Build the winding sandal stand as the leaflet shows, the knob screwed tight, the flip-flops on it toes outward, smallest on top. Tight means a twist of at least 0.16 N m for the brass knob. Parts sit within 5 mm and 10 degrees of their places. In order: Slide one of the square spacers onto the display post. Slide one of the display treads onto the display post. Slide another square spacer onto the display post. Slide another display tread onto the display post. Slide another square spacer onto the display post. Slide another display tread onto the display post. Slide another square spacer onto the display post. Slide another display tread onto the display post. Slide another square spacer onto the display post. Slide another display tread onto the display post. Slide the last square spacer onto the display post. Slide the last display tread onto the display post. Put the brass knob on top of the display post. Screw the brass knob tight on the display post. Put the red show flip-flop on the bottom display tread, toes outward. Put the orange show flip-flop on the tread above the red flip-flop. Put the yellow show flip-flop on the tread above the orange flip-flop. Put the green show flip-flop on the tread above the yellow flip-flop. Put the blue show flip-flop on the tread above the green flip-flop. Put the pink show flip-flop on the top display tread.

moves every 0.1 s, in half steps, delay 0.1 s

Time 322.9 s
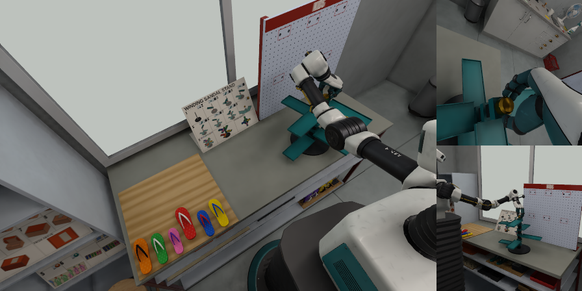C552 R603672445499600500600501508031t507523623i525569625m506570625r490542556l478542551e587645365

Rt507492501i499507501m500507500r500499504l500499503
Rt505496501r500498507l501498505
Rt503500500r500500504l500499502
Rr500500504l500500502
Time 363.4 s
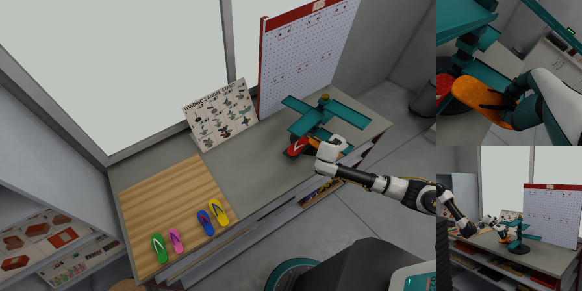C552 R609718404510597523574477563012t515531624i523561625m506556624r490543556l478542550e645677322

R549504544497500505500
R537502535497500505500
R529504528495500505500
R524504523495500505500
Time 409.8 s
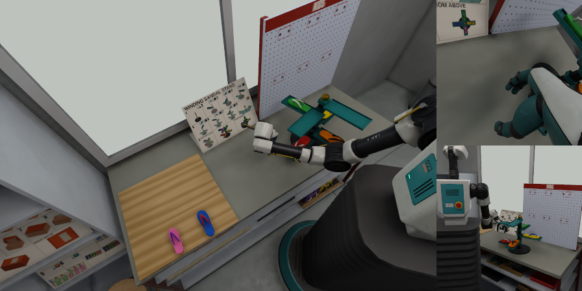C552 R534729425492600497558507581061t515509624i523585626m506585625r490540566l478539559e594685367

R515504503516534500500
R511502502512524499500
R506500501
R504498499502504500500
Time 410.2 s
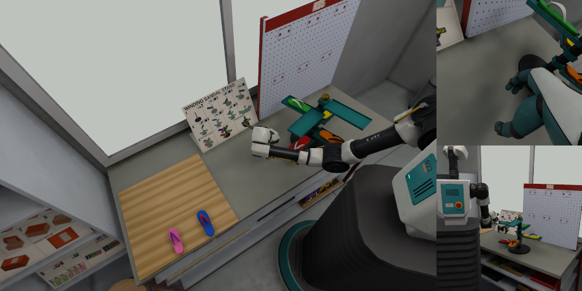C552 R536730426493599507572500569061t515509624i523585626m506585625r490540566l478539559e592684366

hold
hold
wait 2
R500496500
hold
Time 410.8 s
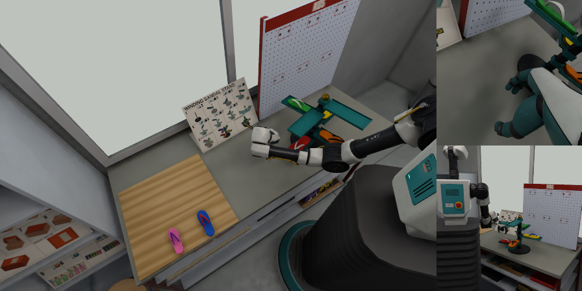C552 R536731426493599508572500569061t515509624i523585626m506585625r490540566l478539559e592684366

hold
R502498498
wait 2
R502496498 B501501500
B503506498
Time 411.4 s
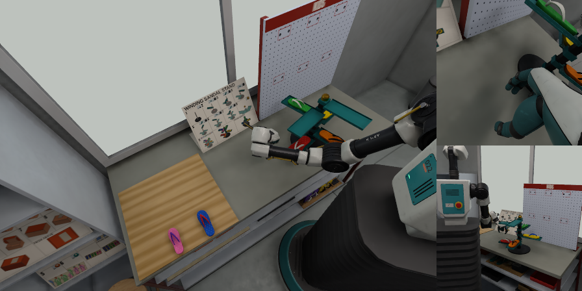C552 R536731427493599508572500569061t515509624i523585626m506585625r490540566l478539559e592684366

B505512497
B508518495
B511524494
B514530492
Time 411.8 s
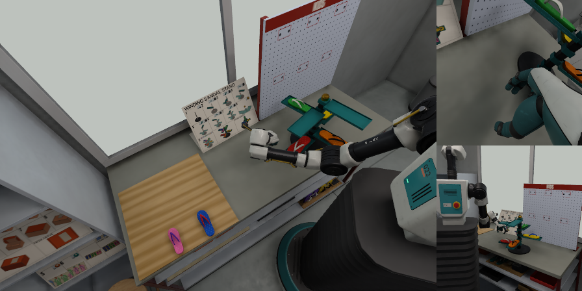C552 R533730421493599508573500568061t515509624i523585626m506585625r490540566l478539559e588684360

B517535491
B519540490
B521545488
B523549487
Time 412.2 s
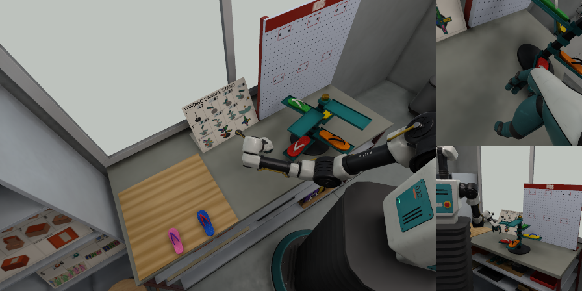C552 R525731411493599508575500566061t515509624i523585626m506585625r490540566l478539559e580684351

B525553486
B526556485
B528559484
B529561484
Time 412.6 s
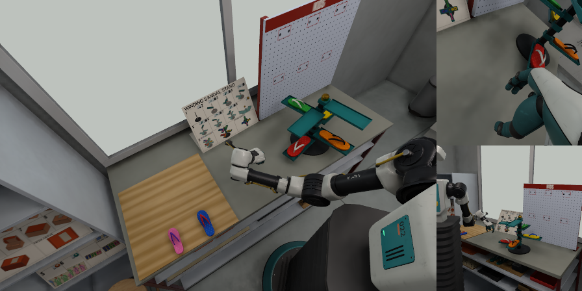C552 R511730393493599508578500562061t515509624i523585626m506585625r490540566l478539559e561684329

B530564484
B531565483
B532565482
B531565483
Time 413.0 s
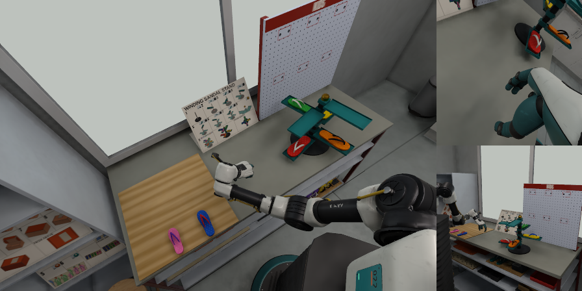C552 R495730376494599509581500558061t515509624i523585626m506585625r490540566l478539559e542684308

B531565483
B530564483
B529560484
B528559485
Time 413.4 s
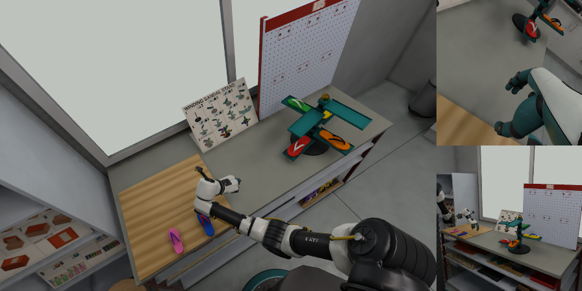C552 R479731359494599509584500554061t515509624i523585626m506585625r490540566l478539559e522684289

B527556485
B524552486
B523549487
B521545488
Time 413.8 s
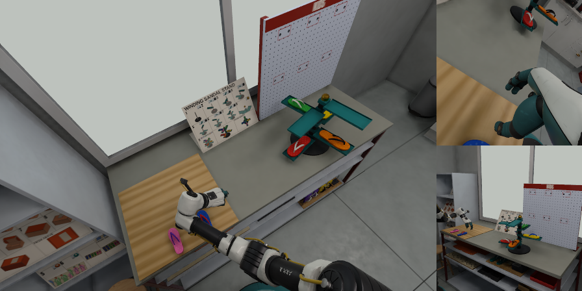C552 R464731346495599509587500550061t515509624i523585626m506585625r490540566l478539559e504684274

B518539490
B516534491
B514529492
B511523494
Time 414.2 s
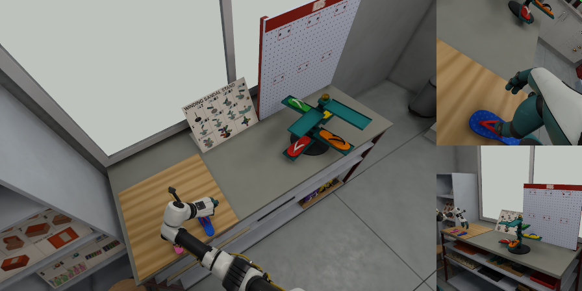C552 R455731338495599509588500548061t515509624i523585626m506585625r490540566l478539559e495684266

B508517496
B505511497
B502505499
hold
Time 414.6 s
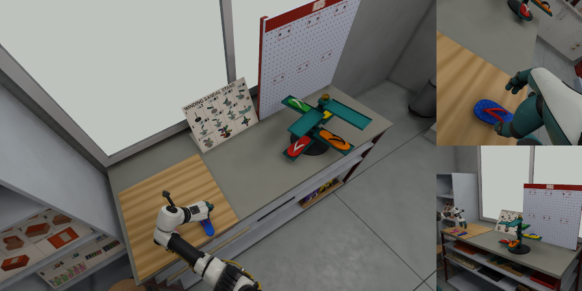C552 R450731334495599509588500547061t515509624i523585626m506585625r490540566l478539559e488684261

hold
hold
hold
hold
